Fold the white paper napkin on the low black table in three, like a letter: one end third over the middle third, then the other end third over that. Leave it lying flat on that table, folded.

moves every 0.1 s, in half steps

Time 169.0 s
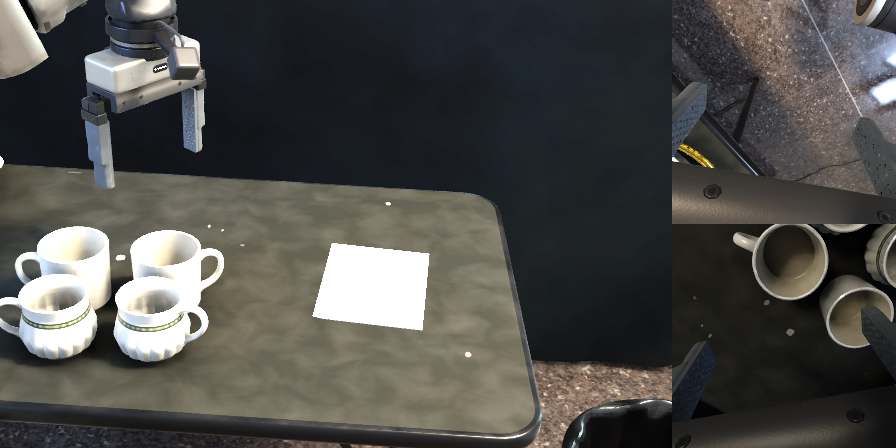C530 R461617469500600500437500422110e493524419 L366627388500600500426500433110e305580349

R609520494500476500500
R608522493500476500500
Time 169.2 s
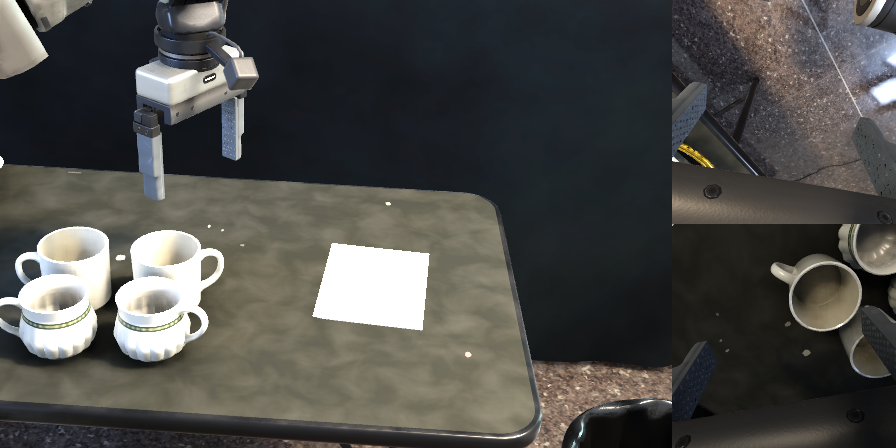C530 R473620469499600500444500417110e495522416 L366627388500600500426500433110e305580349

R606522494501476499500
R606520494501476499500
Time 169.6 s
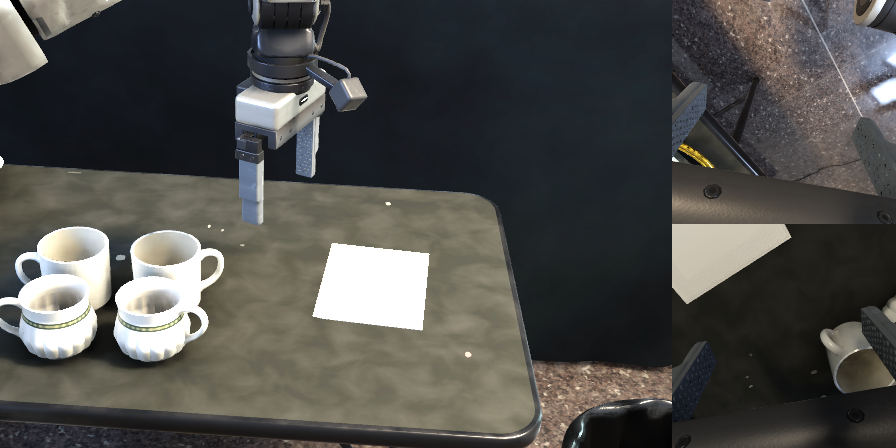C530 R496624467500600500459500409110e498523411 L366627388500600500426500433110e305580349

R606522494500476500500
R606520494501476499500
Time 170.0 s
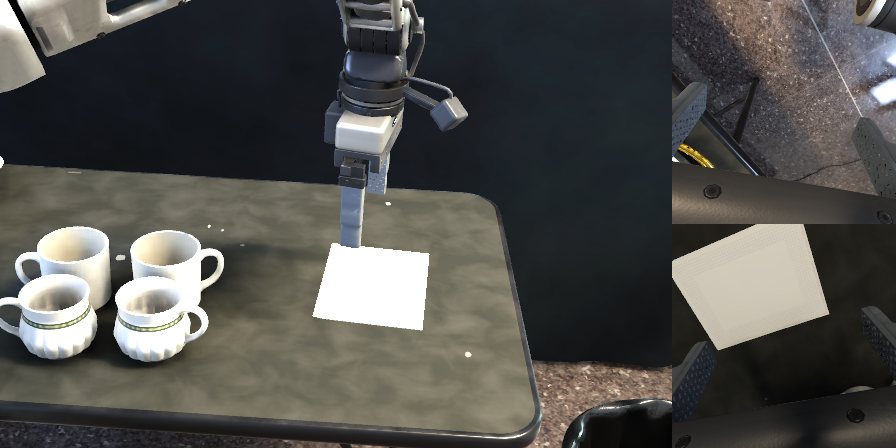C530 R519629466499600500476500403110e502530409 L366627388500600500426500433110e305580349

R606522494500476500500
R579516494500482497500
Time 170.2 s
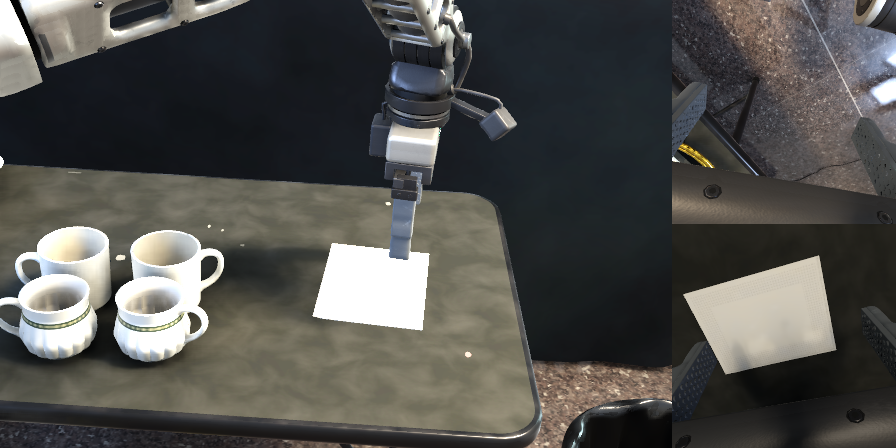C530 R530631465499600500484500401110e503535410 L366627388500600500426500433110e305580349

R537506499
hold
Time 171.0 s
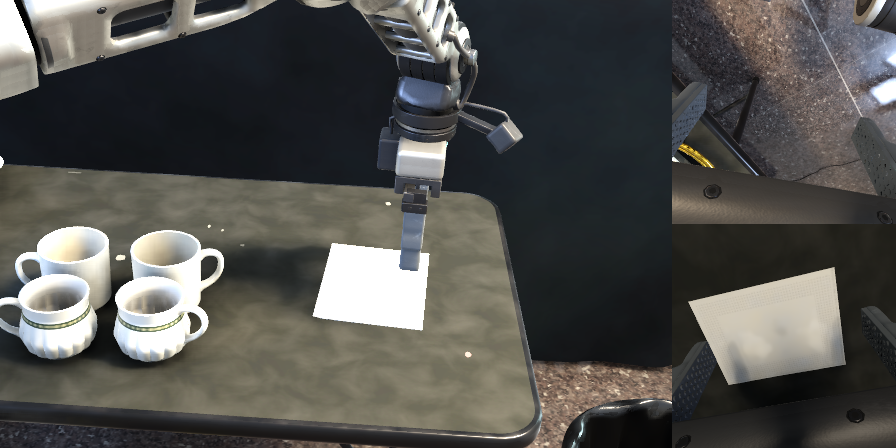C530 R529637468500600501486501401110e502540413 L366627388500600500426500433110e305580349

R465560533506500497500
R465558533506500497500
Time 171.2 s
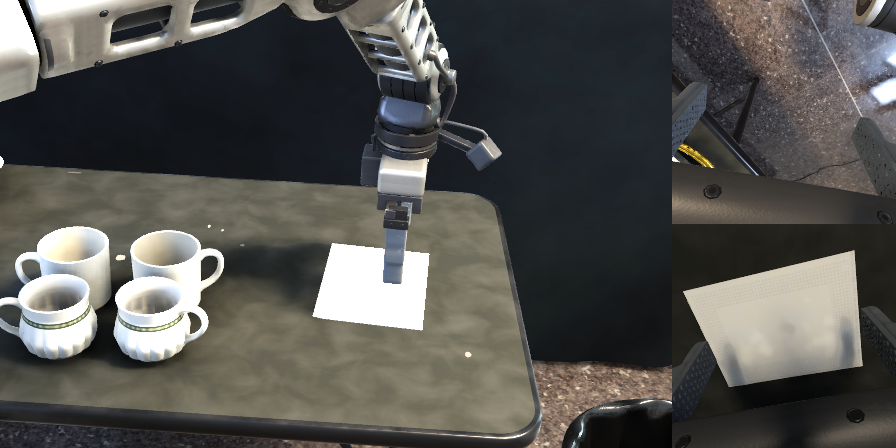C530 R525643471501600503486503401110e501543417 L366627388500600500426500433110e305580349

R465558533506500500500
R475552526
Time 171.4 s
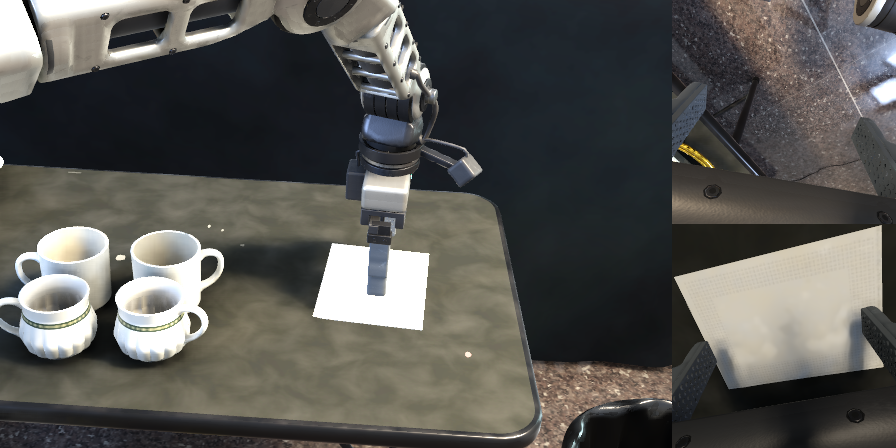C530 R522649475500600505486505401110e498547420 L366627388500600500426500433110e305580349

R487542512
R497530503501500499500
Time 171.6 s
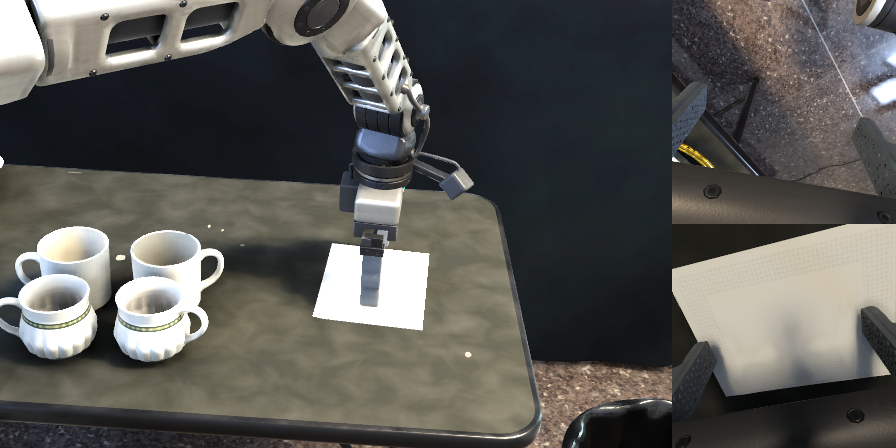C530 R521653476500600505486505401110e496551423 L366627388500600500426500433110e305580349

R500520500
R501514499
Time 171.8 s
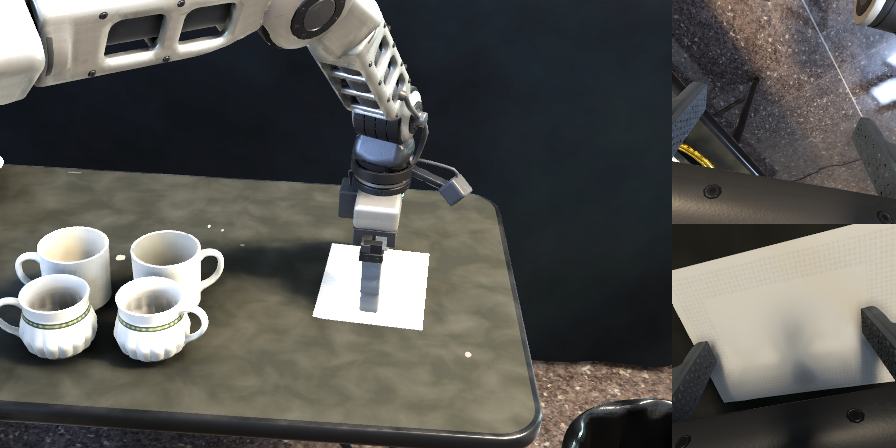C530 R521654476501600506485506401110e496552424 L366627388500600500426500433110e305579349

R500514500
hold
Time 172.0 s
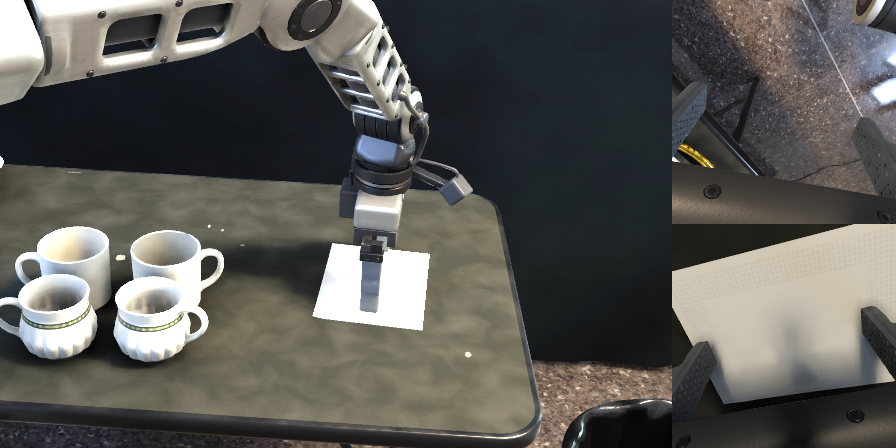C530 R521655475501600504485505401110e495553425 L366627388500600500426500433110e305579349

hold
hold
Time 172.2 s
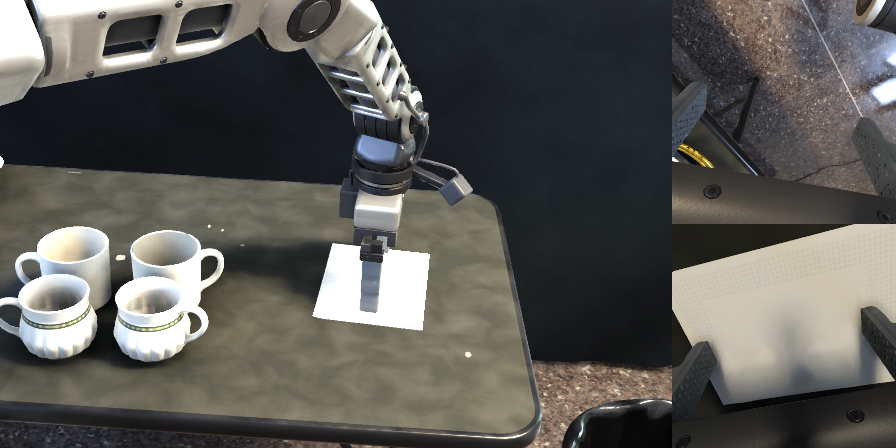C530 R521655475501600504485504401110e495553425 L366627388500600500426500433110e305580349

R500508497
R499504493
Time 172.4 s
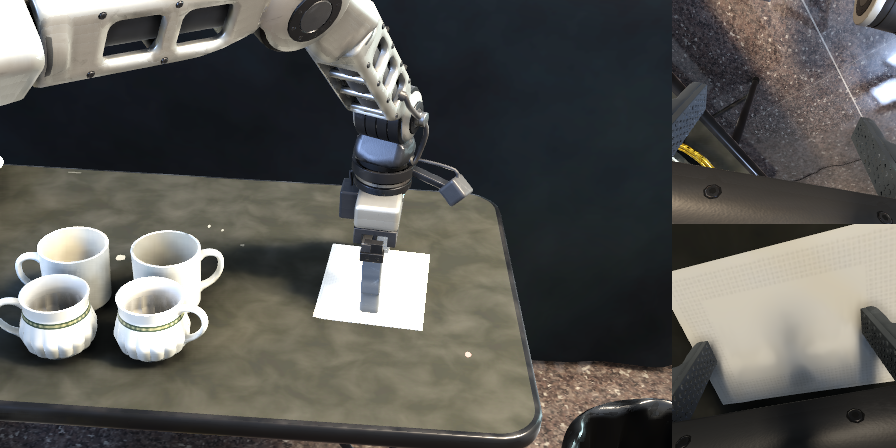C530 R521655475501600504485504401110e495553425 L366627388500600500426500433110e305580349

R496504484
R494504473
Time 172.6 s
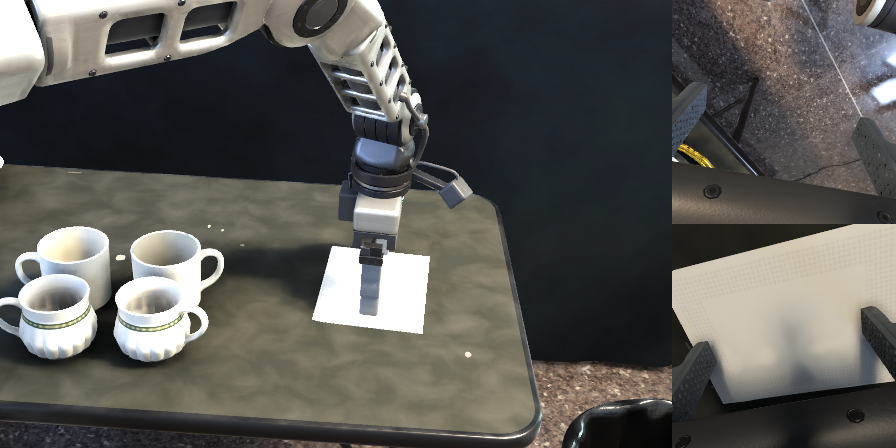C530 R521655473501600505485505401110e496551424 L366627388500600500426500433110e305580349

R494504462
R493504454
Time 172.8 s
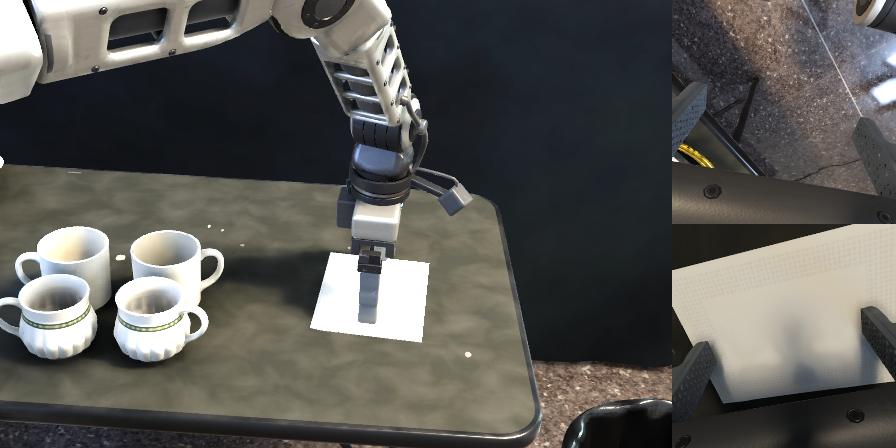C530 R520655469501600505485505401110e498549421 L366627388500600500426500433110e305580349

R492504453
R492504453
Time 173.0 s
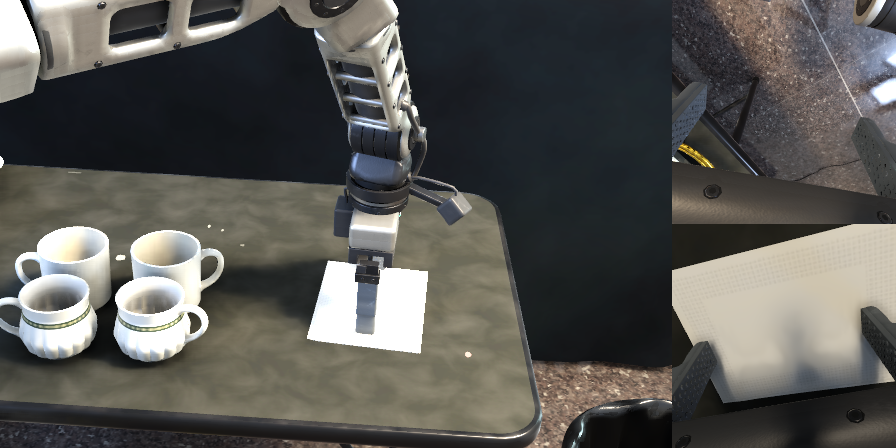C530 R519654464501600505486505401110e500546419 L366627388500600500426500433110e305580349

R493504457
R494504464
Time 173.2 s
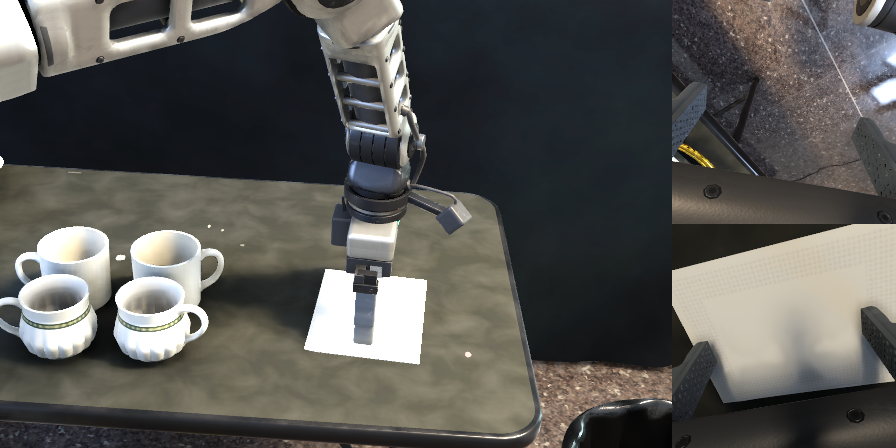C530 R519654460501600505485505401110e501543417 L366627388500600500426500433110e305580349

R495504474
R498506483
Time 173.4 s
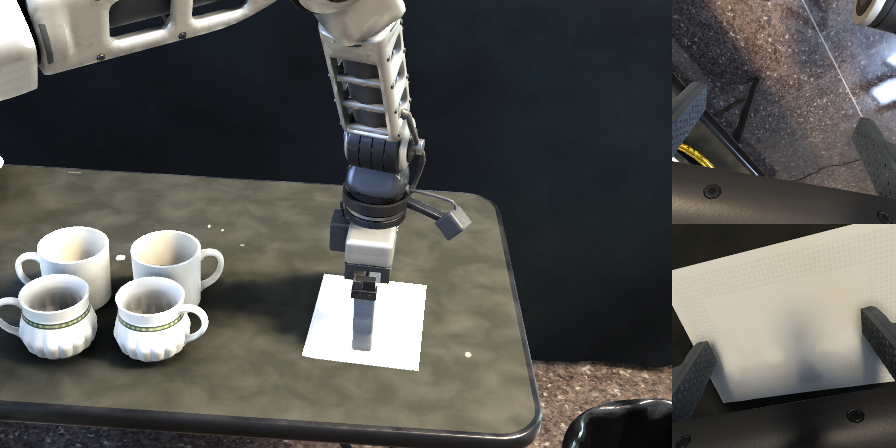C530 R518654458501600505485505401110e501542415 L366627388500600500426500433110e305580349

R499504490
hold
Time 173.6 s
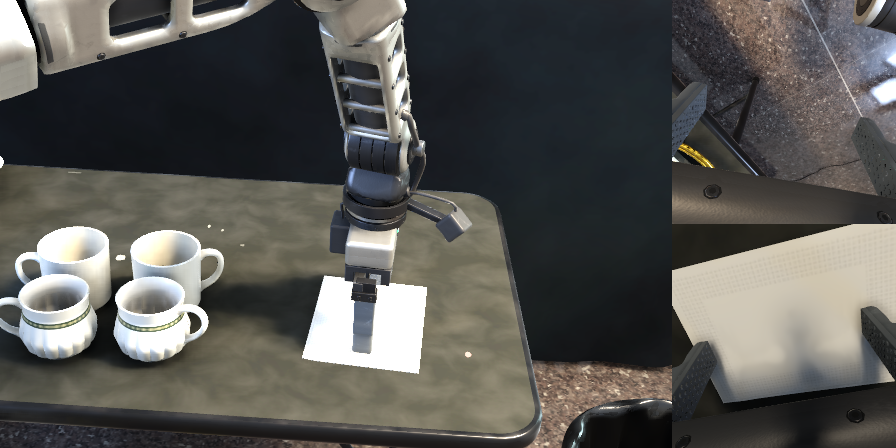C530 R518654457501600505485505401110e501541415 L366627388500600500426500433110e305580349

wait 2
R500498500
R500490497
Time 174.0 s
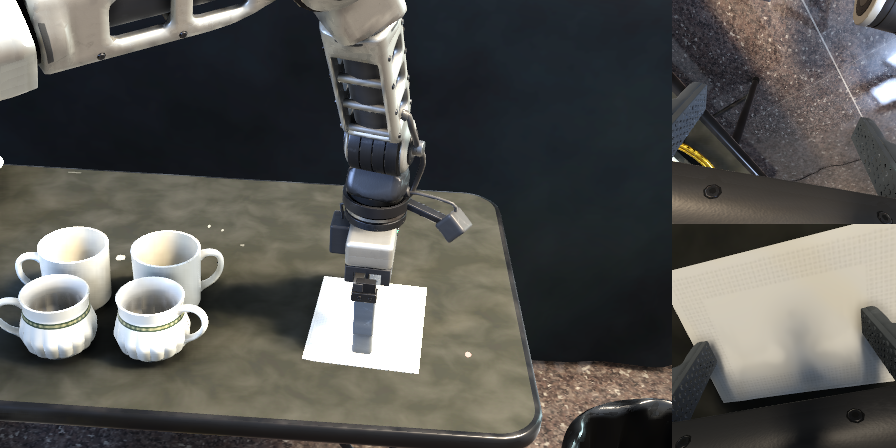C530 R518654457501600505486505401110e502541415 L366627388500600500426500433110e305580349

R498484486
R497484470
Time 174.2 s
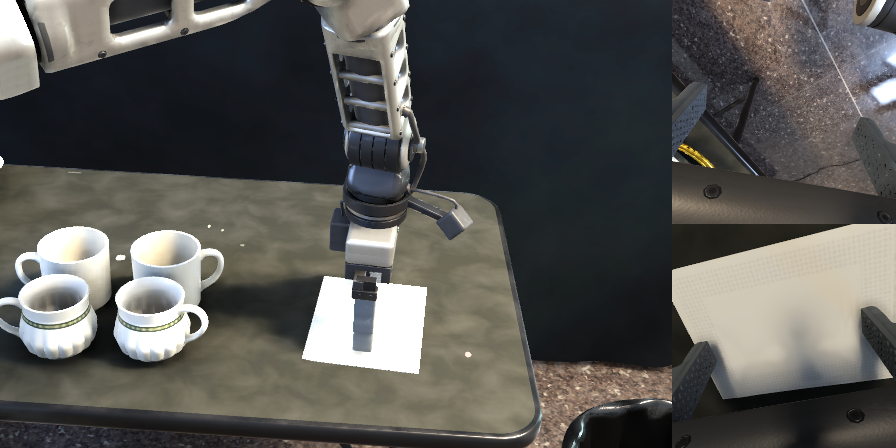C530 R518653456501600506486506401110e502539413 L366627388500600500426500433110e305580349

R494494464
R497504465
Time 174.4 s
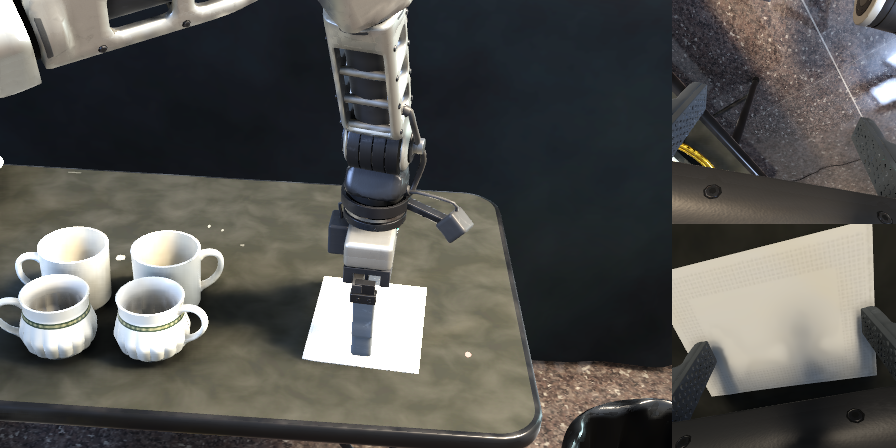C530 R518652452501600506486506401110e503537411 L366627388500600500426500433110e305580349

R498512477
R499514490
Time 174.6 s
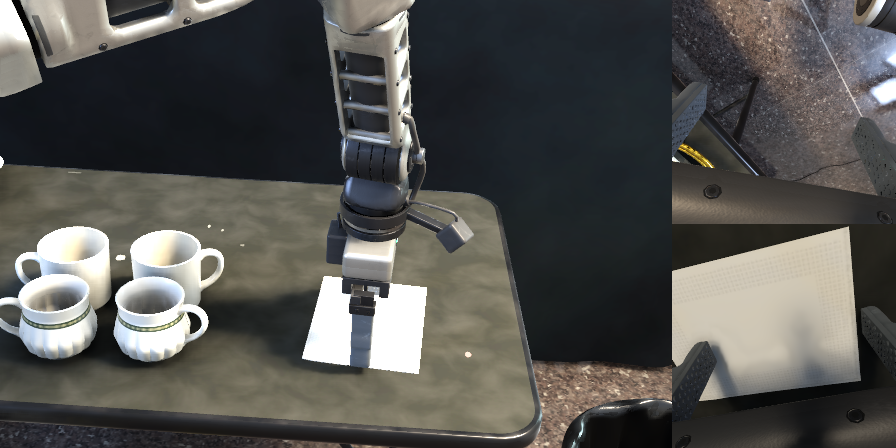C530 R518653449501600506486506401110e503536411 L366627388500600500426500433110e305579349

R499514499
R500512500
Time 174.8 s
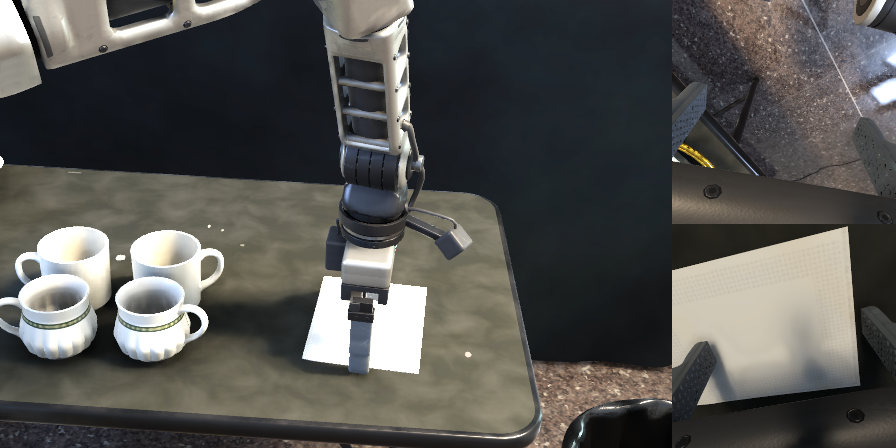C530 R517654449501600506486506401110e503538411 L366627388500600500426500433110e305579349

R500508500
R500506500500498500500
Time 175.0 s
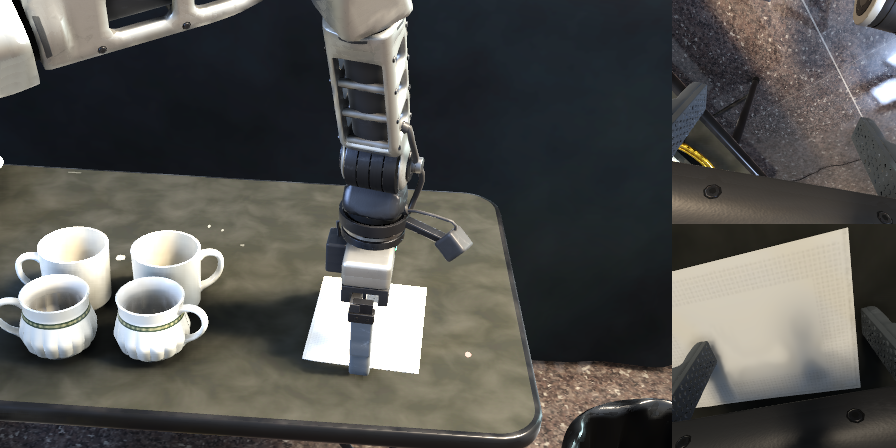C530 R517655449501600505486505401110e503538412 L366627388500600500426500433110e305579349

hold
hold
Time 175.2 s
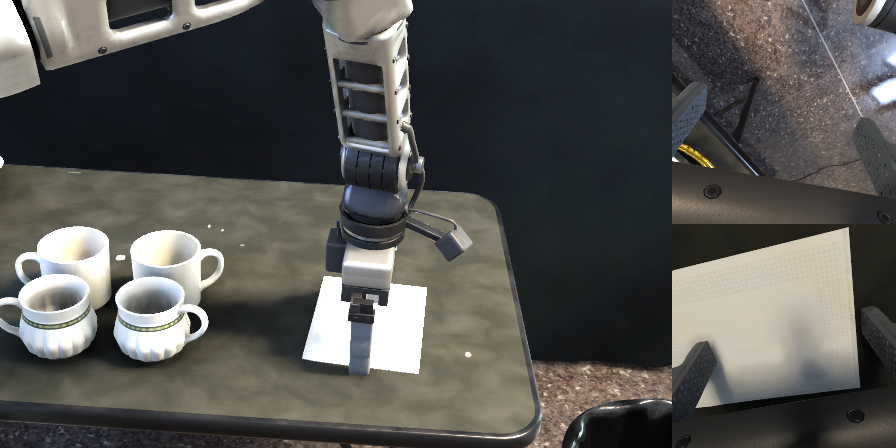C530 R517655449501600505486505401110e503538412 L366627388500600500426500433110e305579349

R500504503501500499496
R500502503503500500492
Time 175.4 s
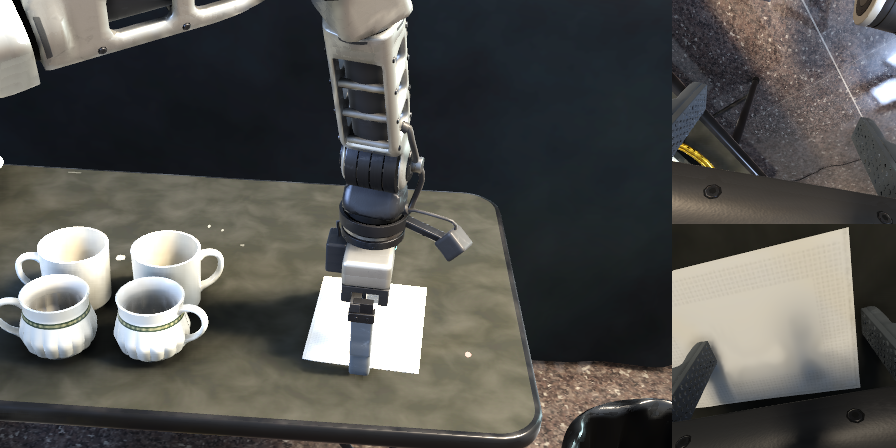C530 R517655449501600504486505401109e503538412 L366627388500600500426500433110e305580349

R500502506
R501502507503500500496
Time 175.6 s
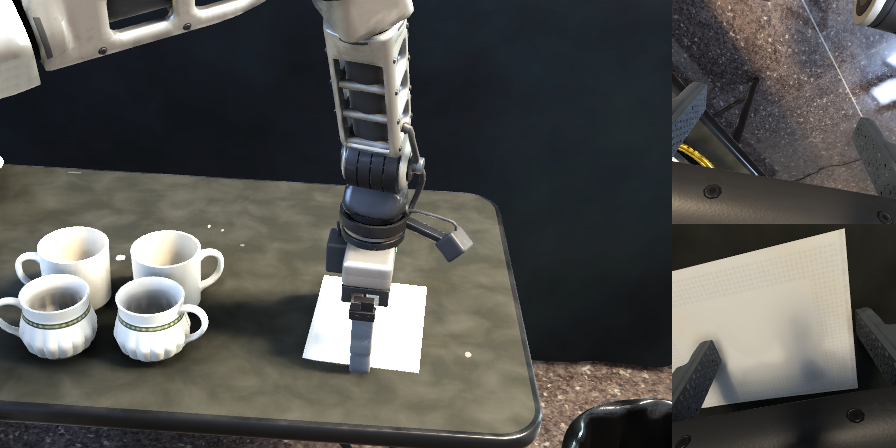C530 R517655449500600505486505401102e503538411 L366627388500600500426500433110e305580349

R500502508
R500502508
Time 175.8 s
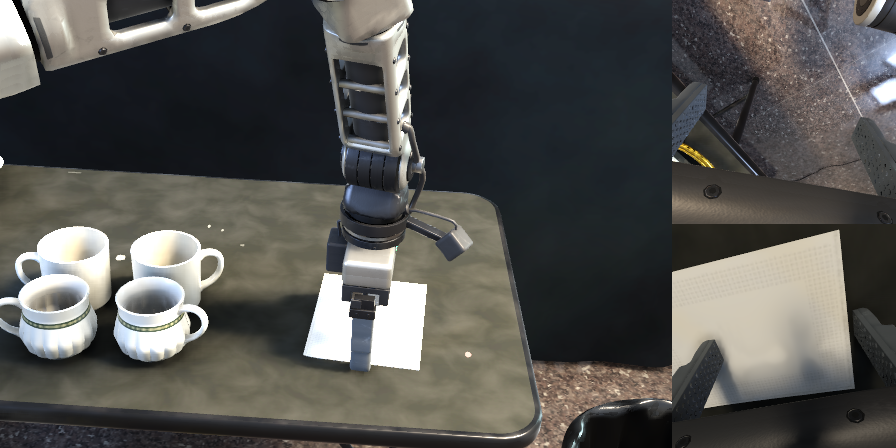C530 R517655449501600505486505401099e503538412 L366627388500600500426500433110e305580349

R500504506500500500500
R498504504497500500500
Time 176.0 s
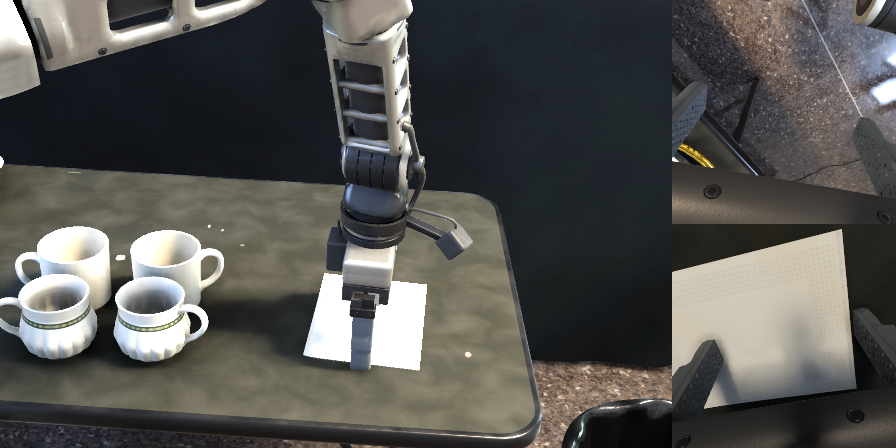C530 R517655449501600504486504401098e503539412 L366627388500600500426500433110e305580349

R498506504496500501500
R498506504496500501496
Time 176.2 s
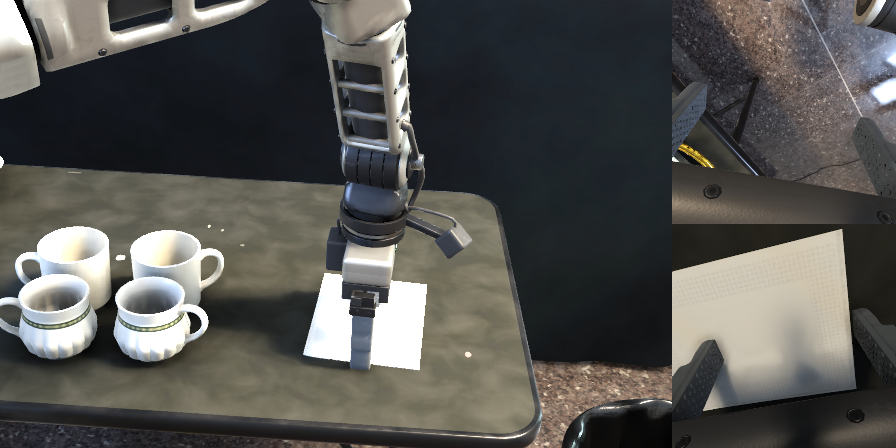C530 R517655449500600502486502401098e502539413 L366627388500600500426500433110e305580349

R500506506
hold
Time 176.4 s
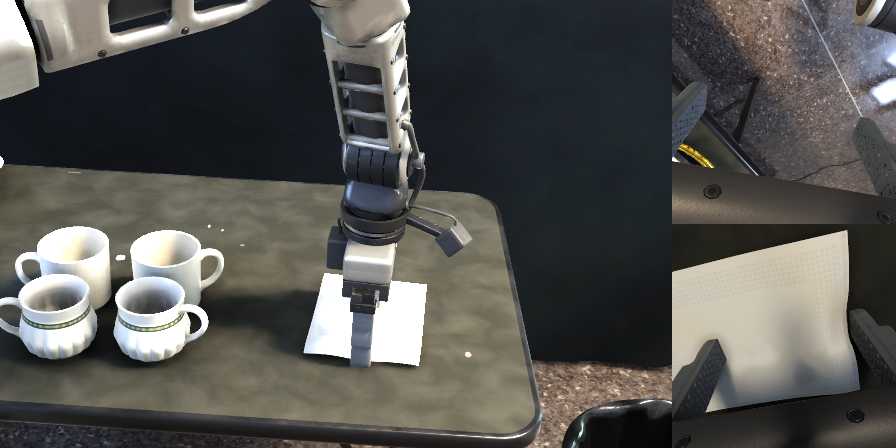C530 R517655450500600501486501401094e502540413 L366627388500600500426500433110e305579349

R500502503494500500500
R499498501487500501500
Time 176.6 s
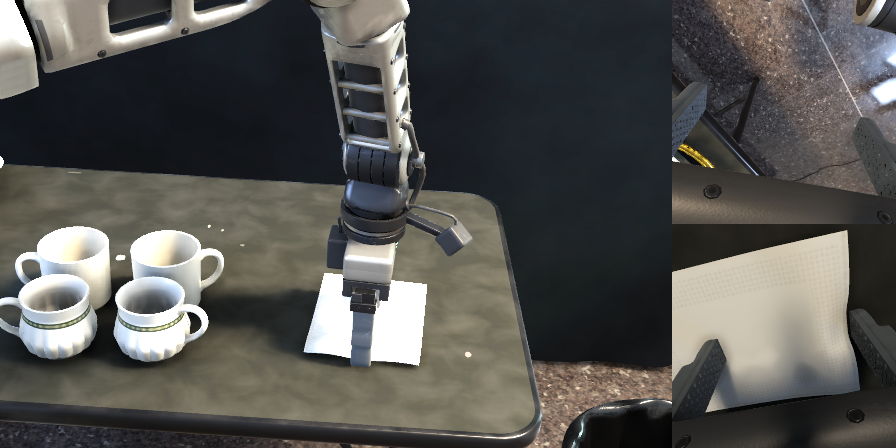C530 R518655450500600500486500401094e502540414 L366627388500600500426500433110e305580349

R499496499486500502500
R500498500486500502497
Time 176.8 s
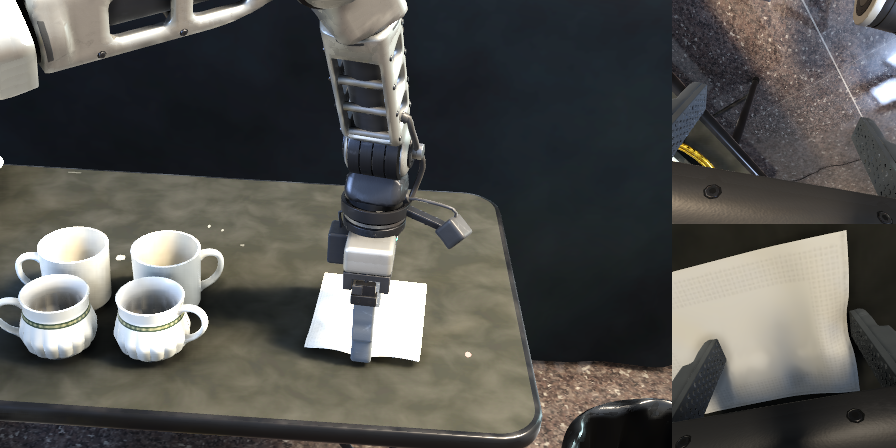C530 R518655450500600495486495401094e502541415 L366627388500600500426500433110e305580349

R499498501486500502500
R500496503486500502497
